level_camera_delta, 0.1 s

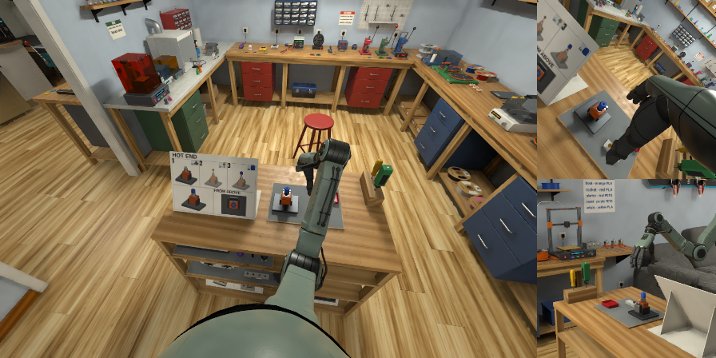R 147 599 589, 0 100 0, -17 0 98, 115, tips 19 -13 148, 27 125 149, 5 126 150, -16 126 145. Base. Camera 865, 0 71 70, 100 0 0

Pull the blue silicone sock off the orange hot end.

R500499499t500500500 B545500500
